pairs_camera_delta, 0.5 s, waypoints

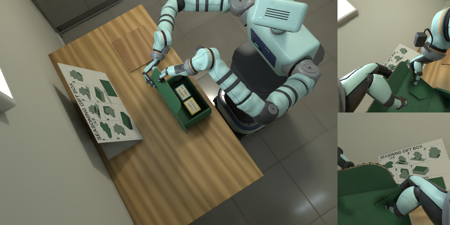R -62 -119 1237, 32 93 17, -95 32 4, 2, tips 12 23 103, 17 36 103, 3 38 105. L 4 -137 1149, -23 36 90, 96 -4 27, 55, tips 12 -7 104, 17 -77 105, 3 -73 105. Base. Camera 2190, -9 -33 -94

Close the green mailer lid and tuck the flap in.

R: position x=-2 y=+6 z=+6 rotation rx=+0.4 ry=+0.1 rz=+0.4 grip=-2 thumb thumb_x=+6 thumb_y=+38 thumb_z=-19 index index_x=-4 index_y=-24 index_z=-17 middle middle_x=+2 middle_y=-14 middle_z=-9 | L: position x=+29 y=-3 z=+42 rotation rx=-0.2 ry=-2.3 rz=+1.1 grip=-5 thumb thumb_x=+0 thumb_y=+0 thumb_z=+0 index index_x=+1 index_y=+9 index_z=+1 middle middle_x=+0 middle_y=+1 middle_z=+0 | base forward=+0 left=+0 turn_left=+0.0
